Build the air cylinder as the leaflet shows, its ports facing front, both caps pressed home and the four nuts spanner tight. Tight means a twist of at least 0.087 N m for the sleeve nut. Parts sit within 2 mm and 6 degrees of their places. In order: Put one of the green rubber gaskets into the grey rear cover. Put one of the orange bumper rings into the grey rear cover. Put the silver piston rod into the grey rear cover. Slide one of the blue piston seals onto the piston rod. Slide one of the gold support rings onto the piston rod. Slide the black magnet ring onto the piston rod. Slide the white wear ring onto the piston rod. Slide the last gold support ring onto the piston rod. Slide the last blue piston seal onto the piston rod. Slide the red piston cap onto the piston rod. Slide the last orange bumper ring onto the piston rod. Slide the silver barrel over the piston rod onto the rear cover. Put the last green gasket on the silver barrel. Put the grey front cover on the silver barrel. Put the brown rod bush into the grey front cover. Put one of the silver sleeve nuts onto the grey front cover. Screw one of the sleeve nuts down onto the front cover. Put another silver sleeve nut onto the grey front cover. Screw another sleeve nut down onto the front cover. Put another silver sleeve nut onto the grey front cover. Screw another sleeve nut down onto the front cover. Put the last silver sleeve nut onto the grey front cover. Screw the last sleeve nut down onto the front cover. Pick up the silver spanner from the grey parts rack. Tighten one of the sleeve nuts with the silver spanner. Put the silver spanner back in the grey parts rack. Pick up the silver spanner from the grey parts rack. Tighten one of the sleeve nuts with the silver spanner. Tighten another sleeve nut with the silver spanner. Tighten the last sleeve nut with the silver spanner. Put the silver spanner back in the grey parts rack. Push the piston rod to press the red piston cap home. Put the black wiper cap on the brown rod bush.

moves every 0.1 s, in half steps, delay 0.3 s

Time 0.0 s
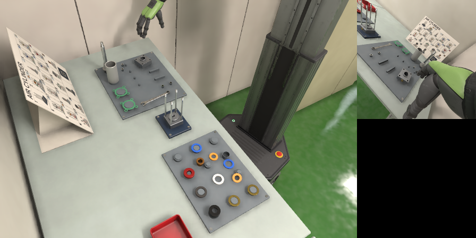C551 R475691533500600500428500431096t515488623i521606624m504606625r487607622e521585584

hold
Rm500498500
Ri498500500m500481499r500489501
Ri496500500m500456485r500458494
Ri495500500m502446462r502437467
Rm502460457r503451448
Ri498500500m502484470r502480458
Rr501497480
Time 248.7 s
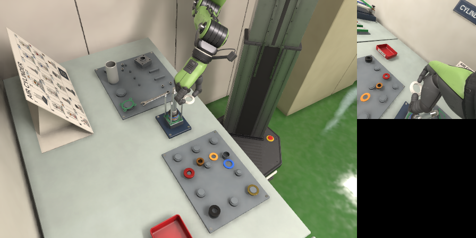C551 R509671408499600493423495437020t517522606i517570608m507544564r490541557e525640501

R474504541500520500500
R482502526501514501500
R491500513501508501500
hold
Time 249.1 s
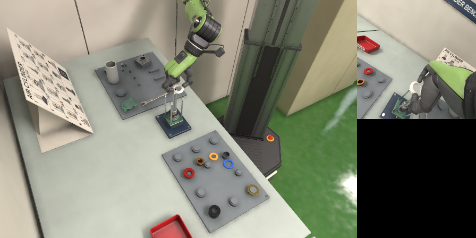C551 R502673420498600493411496454020t517522606i517570608m507544564r490541557e518635509

R500500500
Rt499502499i501495497m500501500r500501500
hold
hold
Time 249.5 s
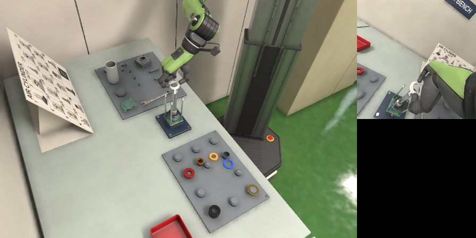C551 R500673423498600494409495459020t517522606i517570608m507544564r490541557e517634510

R501504499
R501508499500498500500
R501512499499496499500
R500516500499494499500
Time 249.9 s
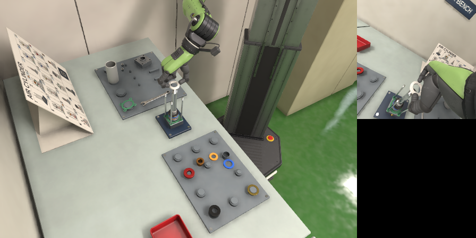C551 R500673423498600494409495459020t517522607i517570607m507545564r490542557e517634510

R500518500499494499500
R500518500500494500500
R500514500500494500500
R500510500
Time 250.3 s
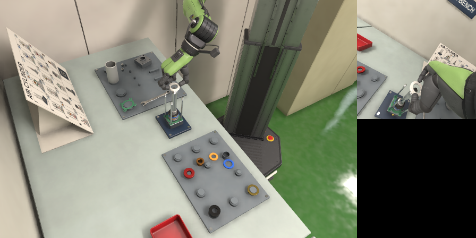C551 R500676422498600493410496456020t517522607i517570607m507545564r490542557e518634511

R500506500500498500500
hold
hold
hold
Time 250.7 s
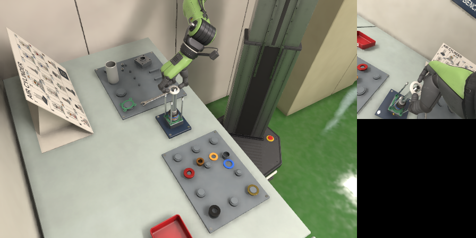C551 R500679422499600493412496453020t517522607i517570607m507545564r490542557e518634512

R501498501500498500500
hold
R501498501
hold
R500500500500500500500
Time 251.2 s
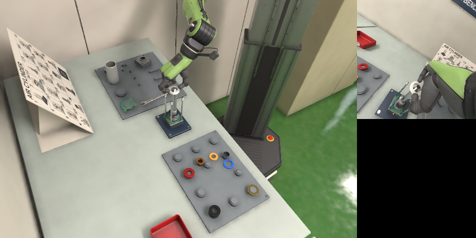C551 R500679422499600493412495452020t517522607i517570607m507545564r490542557e518634512

R500500500
hold
Rt499501499i501496499m500500501
Rr500500501
Rm500499502r500499502
Ri500497499m500499502r500499502
Rt499500499m500500502r500499502
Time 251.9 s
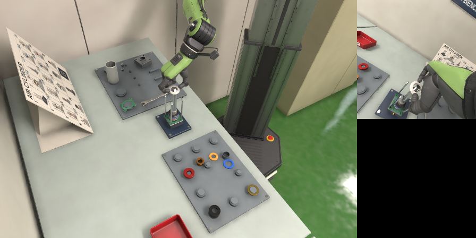C551 R500679423499600493412495452020t516522607i517570607m507545565r490542558e518634513

Rm500500502
Rm500500502r500500502
R499500499t500501500
Rm500500501
hold
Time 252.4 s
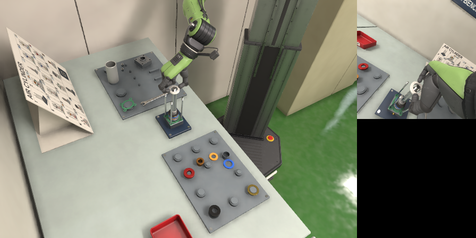C551 R500679423499600493412495452020t516522606i517570607m507544568r490541560e518634513

hold
Ri500499500
Rt500500499i500499500
Rt500498500i500502500
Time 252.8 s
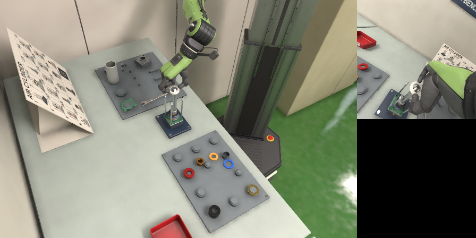C551 R500679422498600493412495452020t516522607i517570607m507544569r490541562e518634512

Rt500496500i500503500
Rt499496501i499506500m500500501r500500501
Rt500498500m500500503r500499502
Rt500499500m500500504r500499503
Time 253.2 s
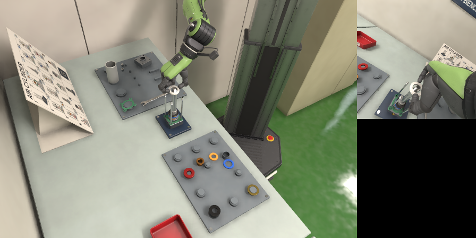C551 R500679422498600493412495452022t516521606i517571608m507544569r490541562e518634512

Rr500499503
Rm500500502
hold
Rr500500501
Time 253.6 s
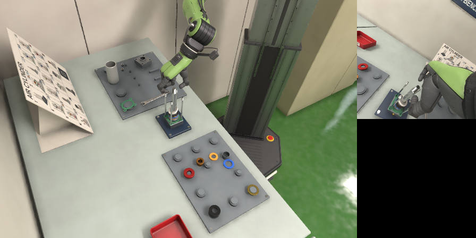C551 R500679422498600493412495452027t516518607i516576608m507544573r490540564e518634512

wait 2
R497492503503498503500
R496486507507494507500
R492478512512490511500
R488476513516488512500
R478474507519488515500
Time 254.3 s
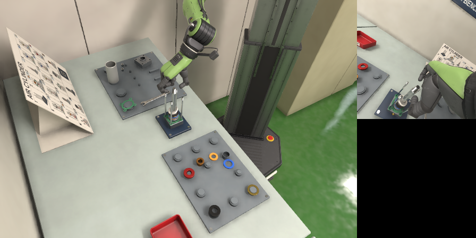C551 R499678423497600495413495451027t516517607i516576608m507544574r490540566e517633512

R466474499522490514500
R454488483523498510500
R442502466523506504500
R437514457520512499500
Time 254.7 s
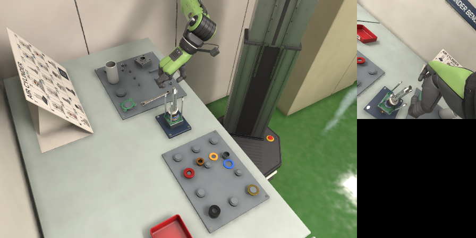C551 R495673425488599506418493443027t516517607i516576608m507544574r490540566e514631510

R438520455515514495500
R445524456510516492500
R453524463507514493500
R466518472505510494500
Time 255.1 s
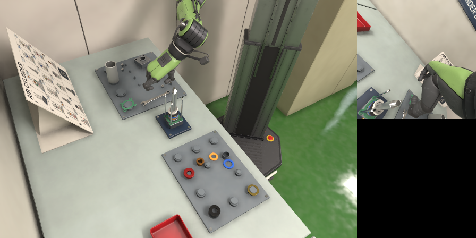C551 R483674419487597522415500447027t516517607i516576608m507544574r490540566e515634493

R476512481504506496500
R487506491
hold
hold
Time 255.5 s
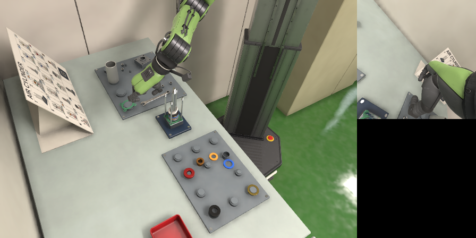C551 R475678412494596528411508455027t516517607i516576608m507544574r490540566e516634481

hold
Ri500501500
Rt501496504i500507503m499501505r500500501
Rt502483512i500524506m498512524r499502515
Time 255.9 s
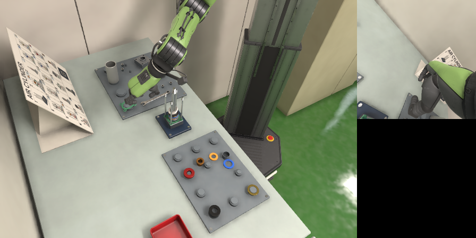C551 R474679411495596529411509455027t516517607i516576608m507544574r490540566e516634480

Rt501467511i503541503m497546540r497525542
Rt499457499i505540497m498576529r497562545
Rt497464488i505525494m500572507r498586518
Ri503513494
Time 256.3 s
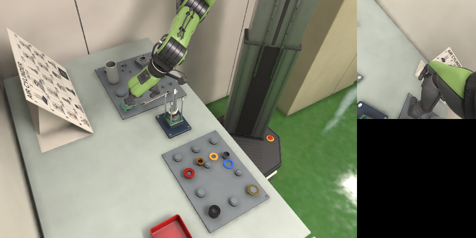C551 R474679411495596528411508455050t518506616i516593613m505550591r490540577e516634481

Rt499493493
Ri500503499r501509495
Rm500501499
R500506500e500508500
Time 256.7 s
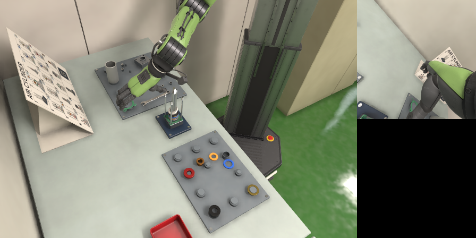C551 R474679411495596528411509455096t515465608i521627608m504626610r487622609e516634481

R500520500e500520500
R501536499e500536500
R501548499e501544501
R501558499e503548500
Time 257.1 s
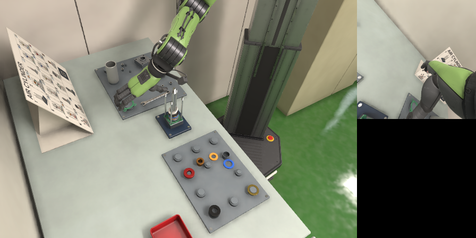C551 R474679411495596528411508455096t515464607i521630607m504630608r488631604e516634481

R500554500500502500500e501548501
R501550501e501546501
R501546499e500546500
R501546499e500546500
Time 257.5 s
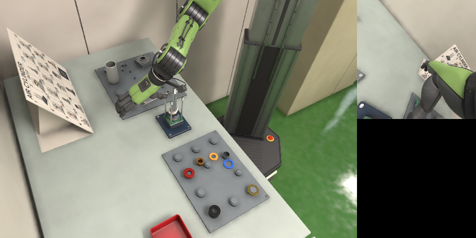C551 R474690411495596528411509455096t515464607i521630607m504630608r488631604e517645481

R501546499e500546500
R500546500e500546503
R500546500e500546503
R500540500e499546501
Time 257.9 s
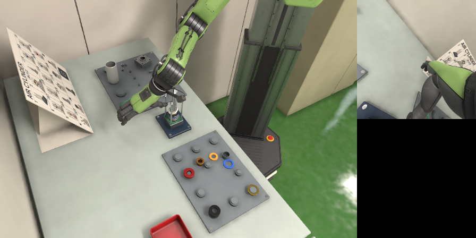C551 R474700411496596528411509456096t515464607i521630607m504630608r488631604e517655480

R501528499e497538500
hold
R500502500
hold
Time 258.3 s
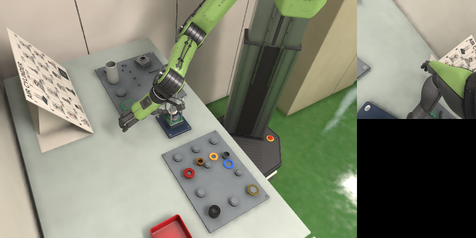C551 R474709411495596528411509456096t515464607i521630607m504630608r488631604e516665481

hold
hold
R503504503
R504506504
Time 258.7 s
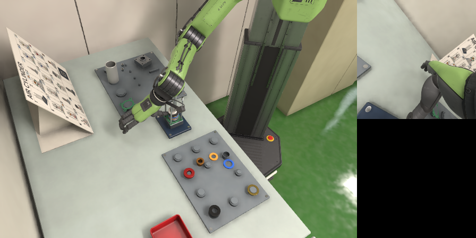C551 R474710411495596528411509456096t515464607i521630607m504630608r488631604e516665480

R506504505
R506502505
hold
R504500501t500499499
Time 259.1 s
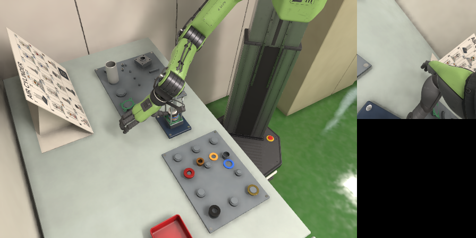C551 R474711412495596528411509456096t515464607i521630607m504630608r488631604e516665481

R503500500
hold
hold
hold
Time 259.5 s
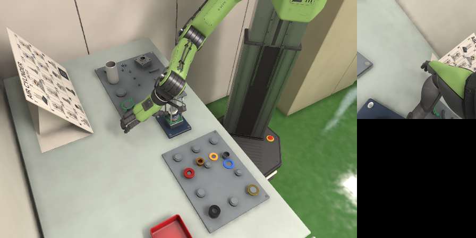C551 R475711412495596528411509456096t515464607i521630607m504630608r488631604e517666482

R500498500
R500496500
R501494501
hold
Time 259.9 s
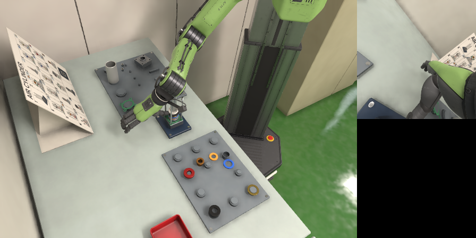C551 R475711412495596528411509456096t515464606i521630607m504630608r488631604e517666482

R503496500
R501496499
R501496499t499499499
hold
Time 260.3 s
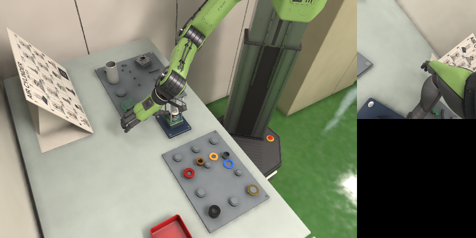C551 R475710412495596528411508456096t516464606i521630607m504630608r488631604e516665482

hold
hold
hold
R500502497
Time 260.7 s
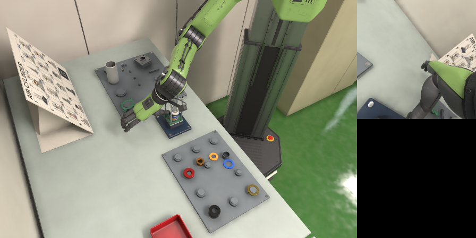C551 R475710412495596528411508456096t515464606i521630607m504630608r488631604e516665482

hold
R500504497
R499504499
R497502497
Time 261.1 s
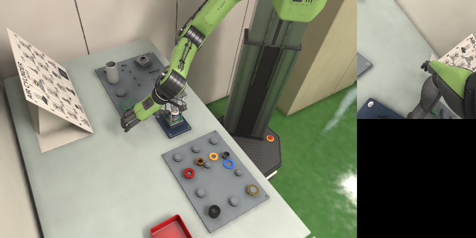C551 R475710412495596528411508456096t515464606i521630607m504630608r488631604e516665482

R496500496
R496500496
R496500496
hold
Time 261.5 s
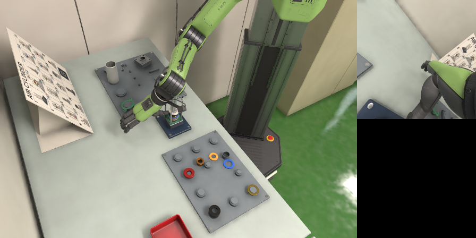C551 R475710412495596528411509456096t515463606i521630607m504630608r488631604e516665481

hold
hold
R500496500
R500486500e499486501
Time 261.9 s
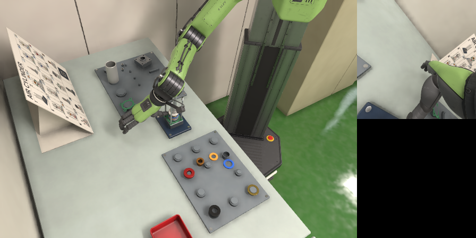C551 R474710411495596528411509456096t515463606i521630607m504630608r488631604e516665480

R500472500e500472500
R500458500e499460501
R500446500e497456500
R500446500e497454500
R500450500e499454501
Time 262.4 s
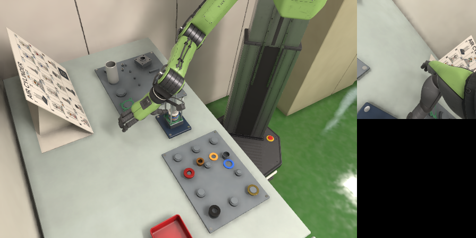C551 R474705411495596528411509456096t515463606i521630607m504630608r488631604e516660480

R501454501e499454501
R500452500e499454501
R500454500e500454500
R500454500e500454500
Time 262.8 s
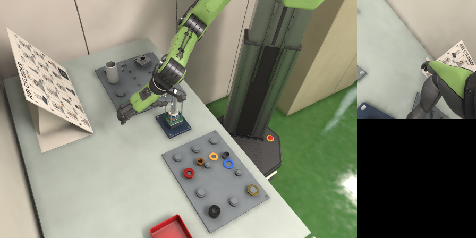C551 R474695411495596528411508456096t515463606i521630607m504630608r488631604e516653480

R500454500e499454501
R500454500e500456503
R500462500e501458501
R501474501e503466503
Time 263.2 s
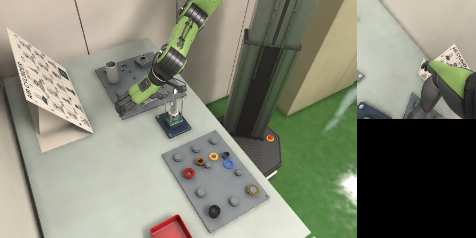C551 R474684411495596528411508456096t515463606i521630607m504630608r488631604e516640480

hold
R500498500
hold
hold
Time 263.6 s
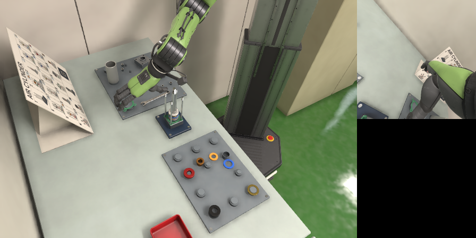C551 R474679411495596528411509456096t515463606i521630607m504630608r488631604e516634480

hold
Rt500501501
Rt501503504i501496504m500499502r500497501
Rt502510509i502491509m501493507r499476509
R500500500t502516513i502483513m501484513r500430500
Rt499519512i502484511m502482513r501420473
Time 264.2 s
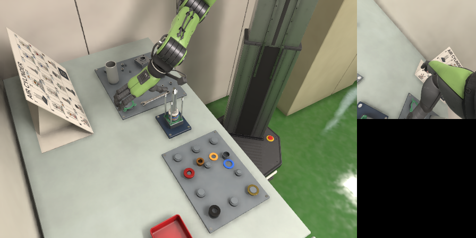C551 R474679411495596528411509456096t515464606i521630607m504630608r488631604e516634480

Rt500515508i501485508m501484510r503443456
Rt499509504
Rm500495502r501496486
Rr500499494
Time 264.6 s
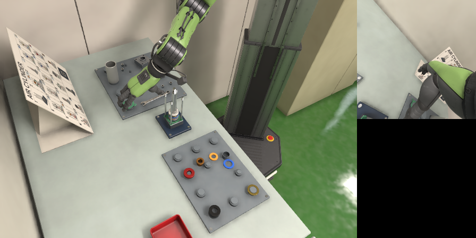C551 R474679411495596528411509456096t515482621i524613621m506613622r488550593e516634480

R503500497500498500500t500501500i500497501r500500495
R511498488499494499500t500502501i500498501m500498500
R523496478498490496500t500503501i500497501m500496500
R536496465498486493500
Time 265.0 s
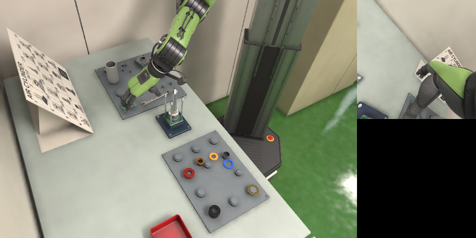C551 R474679411495596528411509456096t515488623i524606624m506606625r490541568e516634480

R549498455498480493500t500503501i500496501m500496500
R560500449497476492500t500505501i500498500m500499500
R565500446497474492500i500499500r500500498
R567502447498474490500t500501500m500499500r500499500
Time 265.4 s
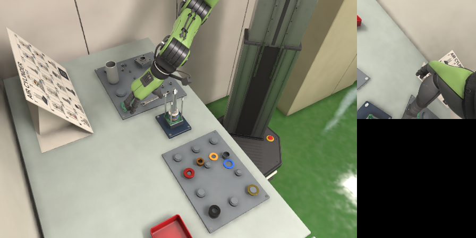C551 R479678406496596527415511449096t515491624i524602625m506603625r490541566e520635477

R567502447497476492500t500501500i500499500m500498500r500500499
R569504447495476490500t500502500i500496500m500496500r500500501
R572504449495474490500t500503500i500495500m500495500
R572502449495474493500t500503500i500496500m500495500
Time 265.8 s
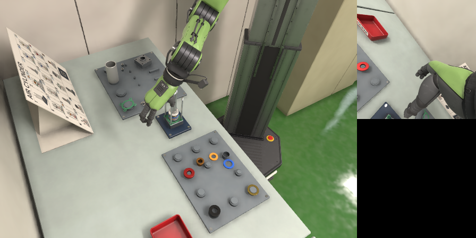C551 R492679395497597525427515433091t515495625i524601625m506601625r490540565e527638470

R571502451495476493500t500501500i500499500m500499500
R572502452495476493500t500501500i500499500m500499500r500500499
R574502454495476493500t500502500i500496500m500495500r500500501
R575502455493476493500r500500501
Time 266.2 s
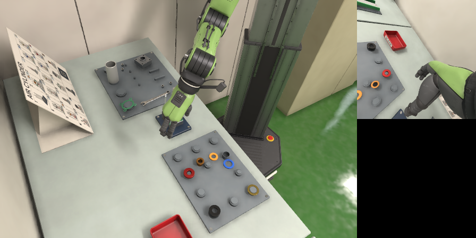C551 R507679384499598521441516421082t515499625i524595626m506596625r490540566e536640464

R575500455493476493500t500502499i500496500m500495500
R576502458494476495500t500502499i500496500m500497500
R576500458493476496500t500503500i500495500m500496500
R576500458493476496500t500505500
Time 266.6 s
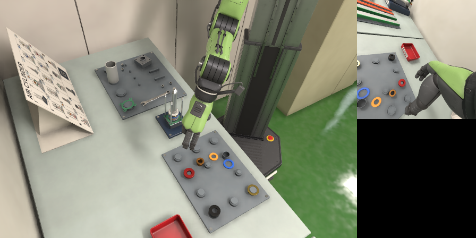C551 R520680375500598518455516412076t515500625i524592625m506592625r490540566e543640459

R576498458491476498500i500499500r500500499
R577498459491476498500t500503500r500500498
R576496461491476498500t499505500i500496500m501495500r501500500
R579496460491476498500r500500501
